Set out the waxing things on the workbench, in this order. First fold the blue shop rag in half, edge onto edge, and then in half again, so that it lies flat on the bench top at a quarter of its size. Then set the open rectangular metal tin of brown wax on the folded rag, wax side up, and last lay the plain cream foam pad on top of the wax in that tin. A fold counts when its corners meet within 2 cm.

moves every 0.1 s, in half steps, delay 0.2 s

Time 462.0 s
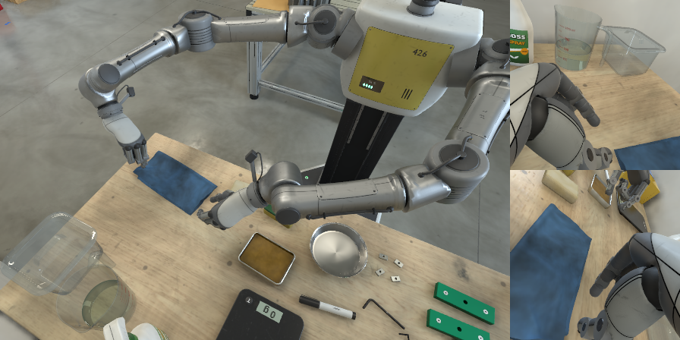C554 R416671385492598484574495433017t515528634i517573635m507547580r489544571e459614470 L472667344443569546560497580017t515472634i517426635m507453580r489456572e601616336

R561486489514486492500 L522486499500504496500
R553488491512488493500
R544490492511492495500
R533492495509494496500
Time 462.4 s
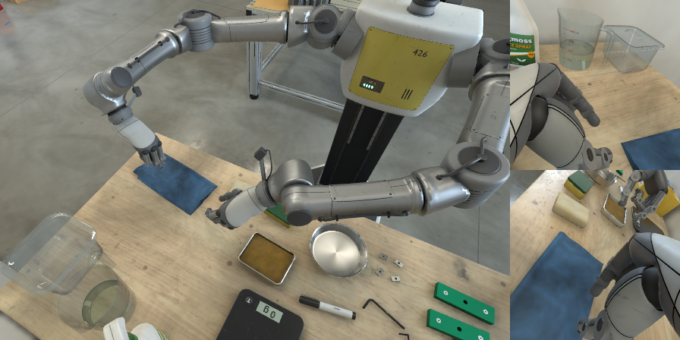C554 R429669383498600494580498439017t515528634i517573635m507547580r489544571e459613469 L478663343447571547562495578017t515472634i517426635m507453580r489456572e606613332

R523494499506496498500 L505498502
hold
hold
R503496501
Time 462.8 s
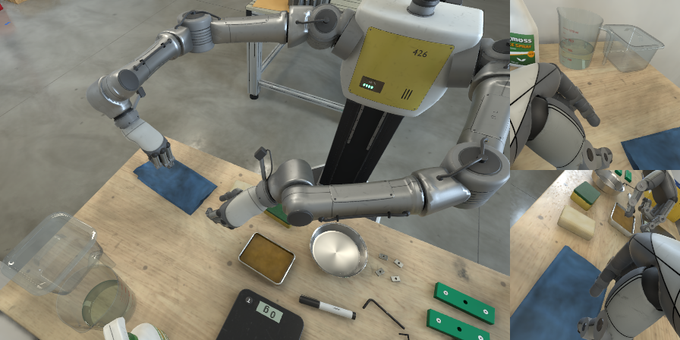C554 R435668382500600500582500442017t515528634i517573635m507547580r489544571e459613467 L478663343447571547563495578017t515472634i517426635m507453580r489456572e606613331

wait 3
L503498501
hold
L503498501
hold
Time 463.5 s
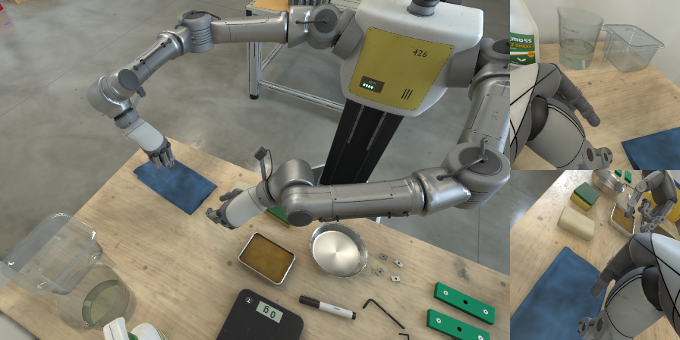C554 R435668382500600500582500442017t515528634i517573635m507547580r489544571e459613467 L478664343447571547563495578017t515472634i517426635m507453580r489456572e606613331

hold
R504500500500506500500t500499500i500502500
R504502500500516500500t499496500i499505500
R503506503500524500500t499492500i500508500e500496515
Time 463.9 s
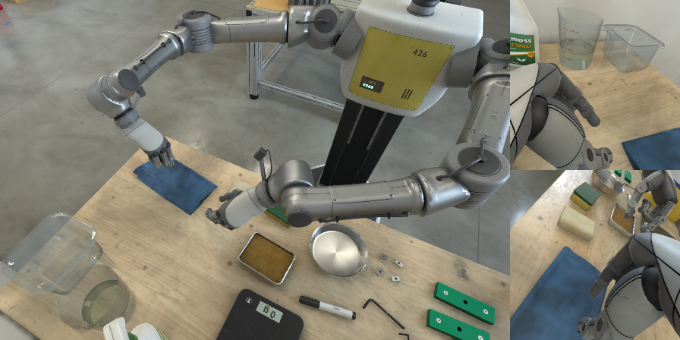C554 R435668382500600500581500442017t515528634i517573635m507547580r489544571e459613467 L478664343447571547563495578017t515472634i517426635m507453580r489456572e606613331

R503508503500530500500t498490500i499510500
R502508504500534500500t498489500i500511500
R503508503498536501500
R503510503498536501500
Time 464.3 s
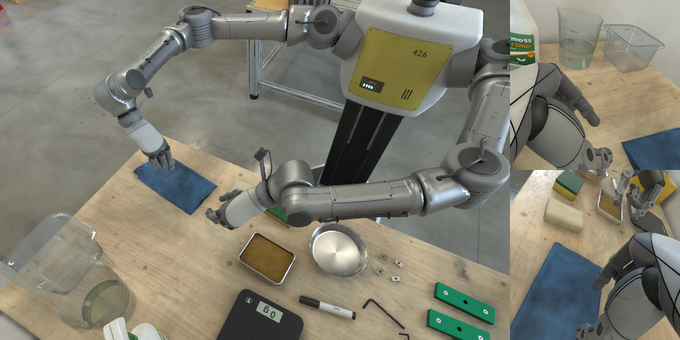C554 R435670382500600500569500428031t513519634i516583635m507547580r489544571e459612471 L478664343447571547563495578017t515472634i517426635m507453580r489456572e606613331

R503510503498538501500i500501500
R503510503498538501500
R503508503500536500500e504482520
R502510504500538500500
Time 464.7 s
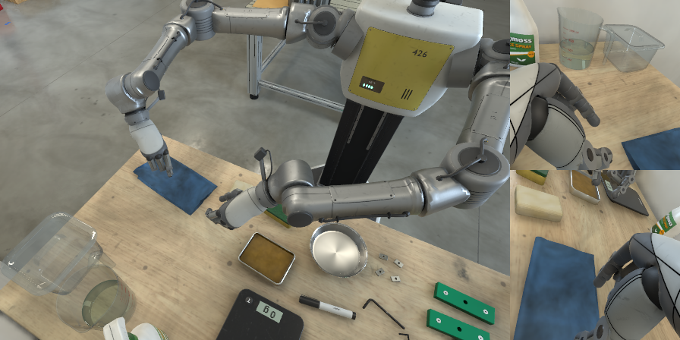C554 R435672382500600500544500410039t512513634i516589635m507547580r489544571e460608480 L478664343447571547563495578017t515472634i517426635m507453580r489456572e606613331

R501510502498538501500
R503512503498538501500
R503510501498538501500
R503508501501538502500
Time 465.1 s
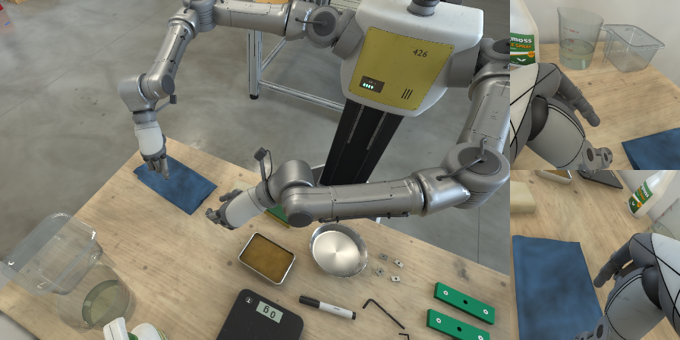C554 R434675383501600500518500402039t512513634i516589635m507547580r489544571e461604485 L478664343447571547563495578017t515472634i517426635m507453580r489456572e606613331

R503510503501536502500
R503510503498536501500
R503510503498538501500
R503510501498538501500
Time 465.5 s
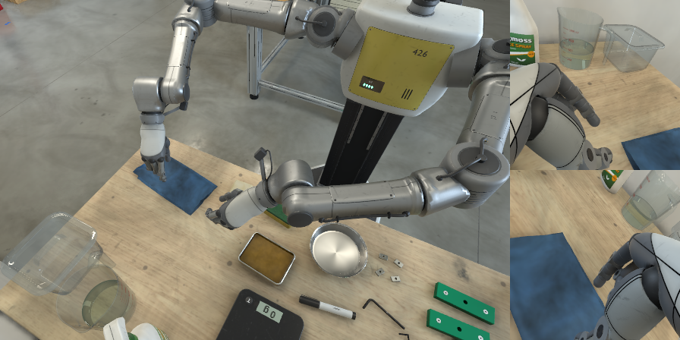C554 R434678383501600501491501400039t512513634i516589635m507547580r489544571e462602488 L478664343447571547563495578017t515472634i517426635m507453580r489456572e606613331

R503512501500538500500
R503512501500538500500
R503512501498536501500
R503520503499532503500
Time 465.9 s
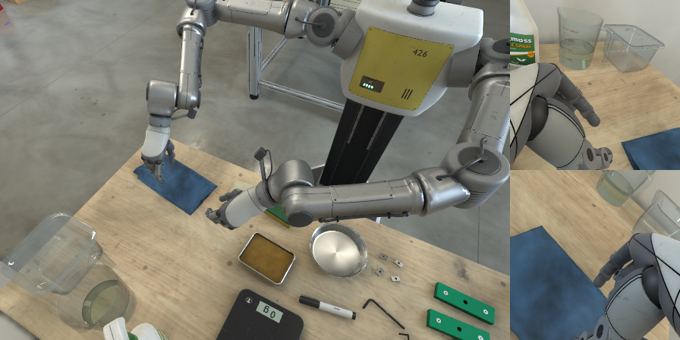C554 R434681383501600501464501407039t512513634i516589635m507547580r489544571e462604490 L478664343447571547563495578017t515472634i517426635m507453580r489456572e606613331

R503526503501526502500
R503524501500520500500
R502516499500514500500
hold
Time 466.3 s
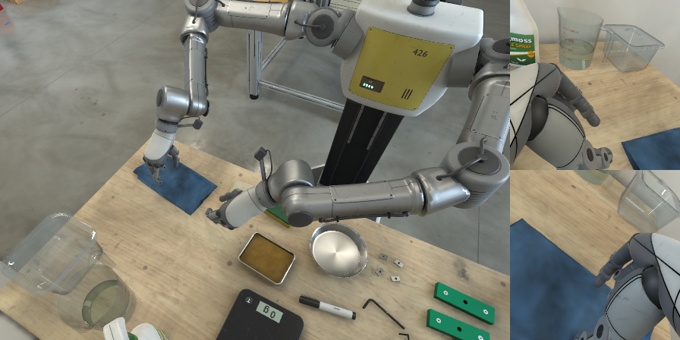C554 R434686383501600500446500416039t512513634i516589635m507547580r489544571e462610489 L478664343447571547563495578017t515472634i517426635m507453580r489456572e606613331

hold
R503498503
R503498503
hold
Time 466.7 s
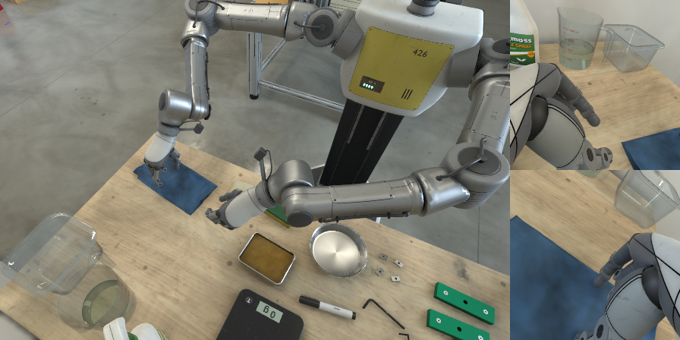C554 R434687383500600500444501417039t512513634i516589635m507547580r489544571e462611489 L478664343447571547563495578017t515472634i517426635m507453580r489456572e606613331

hold
R503498501
R501500502498502501500
R501502502
R503502501
R503502501
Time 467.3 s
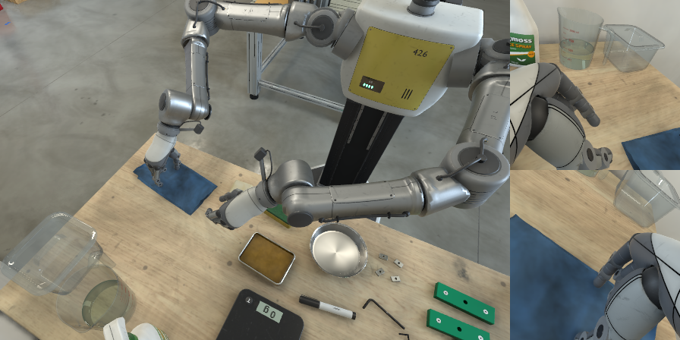C554 R434687383500600500443500418039t512513634i516589635m507547580r489544571e462611489 L478664343447571547563495578017t515472634i517426635m507453580r489456572e606613331

R503502501
R499502503
R490504507
R481504512
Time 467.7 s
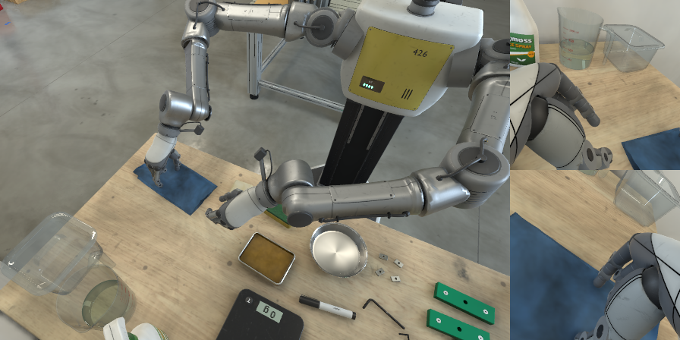C554 R434688383500600500443500418040t512513634i516589635m507547580r489544571e462612489 L478664343447571547563495578017t515472634i517426635m507453580r489456572e606613331

R475504517
R467504520t500501500
R462504523
R462504523
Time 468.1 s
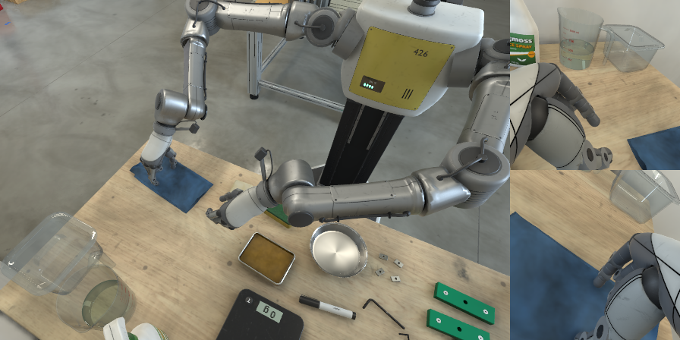C554 R428688386500600500443500418039t512513634i516589635m507547580r489544571e462610490 L478664343447571547563495578017t515472634i517426635m507453580r489456572e606613332

R462502523
R460502524
R460502524
R460502524
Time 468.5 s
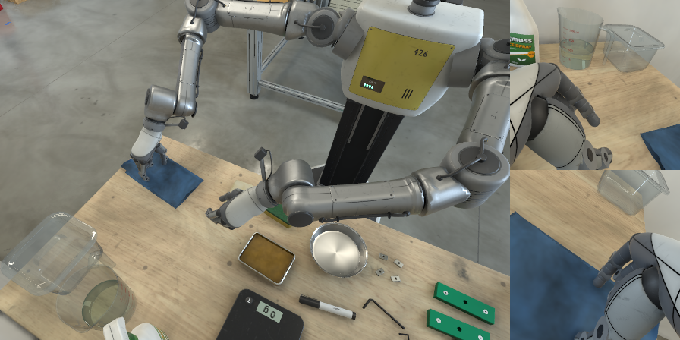C554 R420688390501600500443500418039t512513634i516589635m507547580r489544571e462609491 L478664343447571547563495578017t515472634i517426635m507453580r489456572e606614332

R462502523i499500501
R466502521
R471502519
R477504517501500502500t500502500i501497500
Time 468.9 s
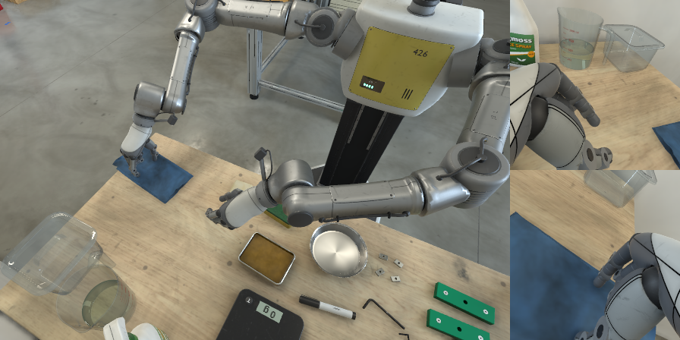C554 R411688394500600499443500418039t512513634i516589636m507547580r489544571e462607491 L478664343447571547563495578017t515472634i517426635m507453580r489456572e606613332

R485502511t500507500i501491499m500500497r500500498
R492502508t501514499i502485498r500500497
Rt501515499i501485498m500500496r500500497
Rt500510499i500492499m500500497r500500497
